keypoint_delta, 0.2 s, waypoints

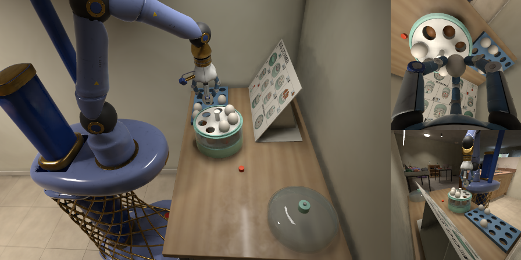R -28 552 794, 0 100 6, -3 -6 100, 37, tips 0 -27 146, 23 13 147, -23 14 147. Base. Camera 780, -9 67 74, 99 13 0

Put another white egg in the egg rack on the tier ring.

R499506429500499514498502484t500507498i492495497m508495497 B500500500
